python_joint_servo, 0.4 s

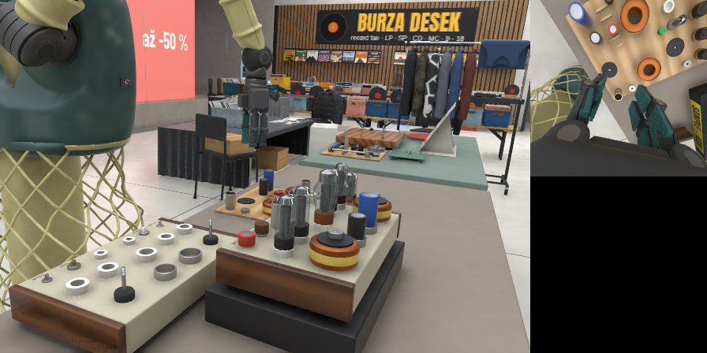R joints 141 -7 27 117 -26 -28 10, 595 33 209, 0 -1 -100, 62 -78 0, 49. Torso joints 723. Base. Camera 941 -1129 409, -25 94 -25, 96 27 4
arm.servo_j([2.465, -0.124, 0.469, 2.042, -0.447, -0.486, 0.173])
arm.gripper.move(0.049)
torso.move(0.723)
base.move(0.000, 0.000, 0.000)

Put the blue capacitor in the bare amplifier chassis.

arm.servo_j([2.371, -0.242, 0.556, 1.911, -0.485, -0.507, 0.102])
